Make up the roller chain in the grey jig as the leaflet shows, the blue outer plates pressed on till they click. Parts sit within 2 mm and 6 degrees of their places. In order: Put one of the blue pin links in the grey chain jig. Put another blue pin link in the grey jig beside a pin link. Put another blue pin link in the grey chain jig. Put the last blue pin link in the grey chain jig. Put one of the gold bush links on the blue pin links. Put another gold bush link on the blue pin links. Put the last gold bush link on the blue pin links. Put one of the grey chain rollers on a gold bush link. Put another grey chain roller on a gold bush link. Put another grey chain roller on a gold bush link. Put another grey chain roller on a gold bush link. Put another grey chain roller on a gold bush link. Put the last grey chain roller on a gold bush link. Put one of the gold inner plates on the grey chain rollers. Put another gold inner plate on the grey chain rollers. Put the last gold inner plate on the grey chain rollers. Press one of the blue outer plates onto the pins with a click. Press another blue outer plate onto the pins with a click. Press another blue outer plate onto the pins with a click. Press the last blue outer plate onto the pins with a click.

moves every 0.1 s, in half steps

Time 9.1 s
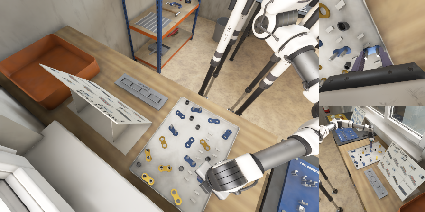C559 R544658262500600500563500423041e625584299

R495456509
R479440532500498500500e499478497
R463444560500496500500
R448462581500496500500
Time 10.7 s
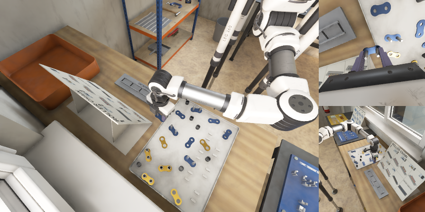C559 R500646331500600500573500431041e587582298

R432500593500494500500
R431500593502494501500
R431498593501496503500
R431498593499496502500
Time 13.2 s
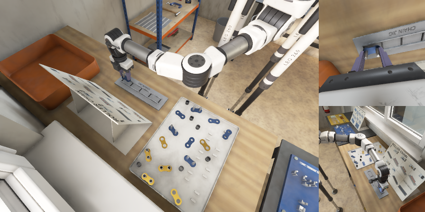C559 R456650389500600500581500441041e530585338

R504508493
R502510496
R501512498
R500512500
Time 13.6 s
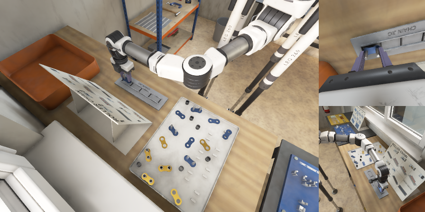C559 R456652388500600500580500441041e530586337

R500510500
R500510500
R500510500
R500510500
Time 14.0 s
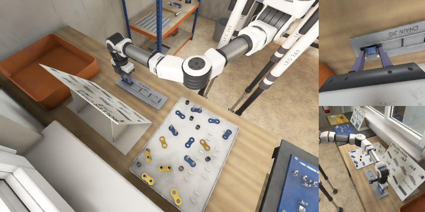C559 R456654388500600500581500441041e530587337

R502508501
R502506501
hold
R500504500501500498500
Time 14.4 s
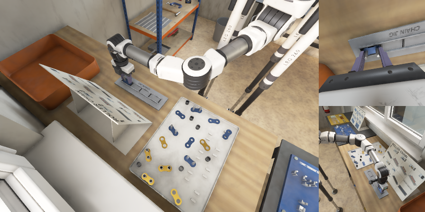C559 R456655388500600500581500441041e530587337

hold
hold
R500500500
hold
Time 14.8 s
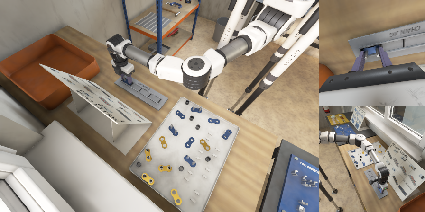C559 R456656388501600501581500441041e530587338

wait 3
R500498500500500500514
R500500500500500500510
hold
R500500500
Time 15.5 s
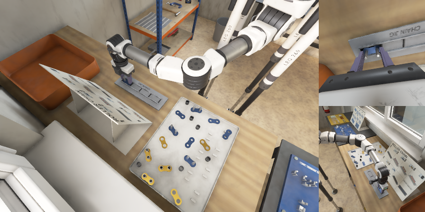C559 R456656388501600501581500441052e530587338

hold
hold
R500490500
R502470501
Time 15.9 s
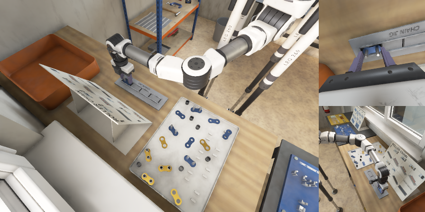C559 R456654388501600501581500441051e530587338

R510452489
R527446464
R543456437498502499503
R560476418
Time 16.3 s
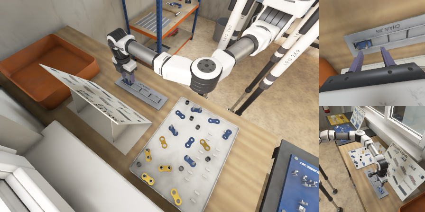C559 R462644379500600500580500440051e535582330

R567494408500504500500
R570500403500504500500
R570502403500504500500
R570502403501504498500e588504437
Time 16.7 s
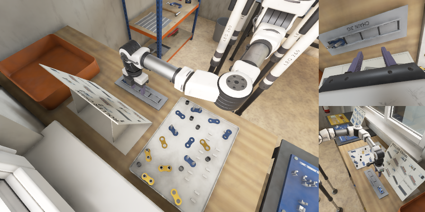C559 R477644360500600500578500438054e551581314

R570502403501504498500e592506443
R570500403498504499500e590502451
R571500404498504499500
R571500404500504500500
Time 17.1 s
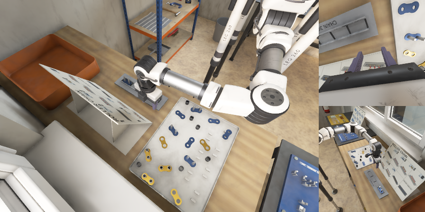C559 R491644340500600500576500436054e571581303

R570500403500504500500
R570500403501504498500
R571500404499506497500
R571500404e588498486
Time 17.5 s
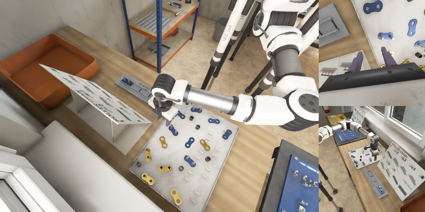C559 R506644320500600500574500433054e591580297

R570500403500504500500
R570500403500504500500
R570500403500504500500
R570500406500504500500
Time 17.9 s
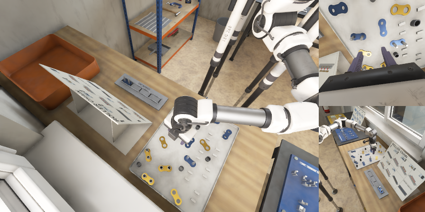C559 R520644299500600501572501431054e608579296

R570502406500504500500
R569506407498504499500
R555514427
R529526461500502500500
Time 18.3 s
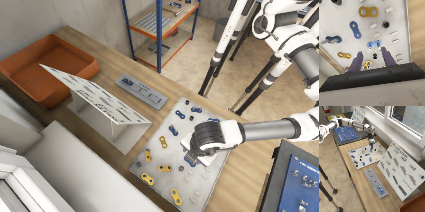C559 R532646283500600500570501429054e621578297

R506530488
R501520498e499518502
R500508500
hold
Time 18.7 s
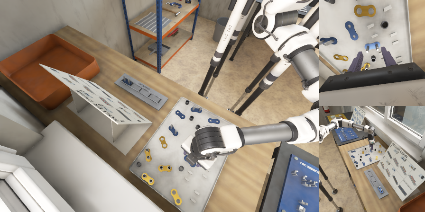C559 R533650282499600501570501429054e621581298

R500502500
hold
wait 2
R500508500
R500518500
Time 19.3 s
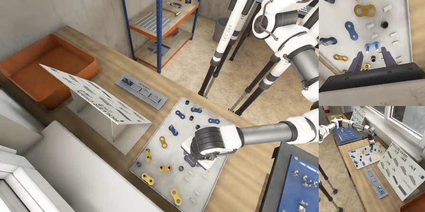C559 R533650282500600500570501429054e621582298

R500528500
R501530498
R501528498
R500522500
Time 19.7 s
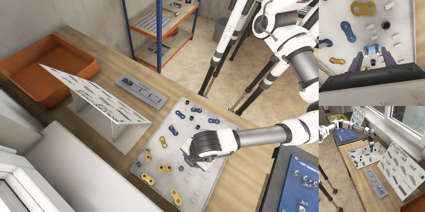C559 R533656282500600501570501429054e621585298

R500514500
R500506500
R500502500
R500500500500500500460
R500500500500500500460
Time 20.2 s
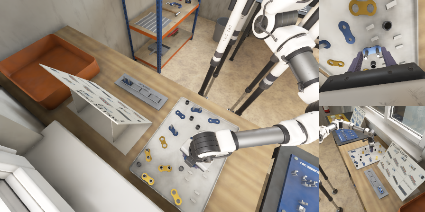C559 R533658282500600501570501429054e621585298

R500500500500500500460
hold
R500500500500500500460
R500500500500500500490
R500500500500500500490
R500500500500500500490
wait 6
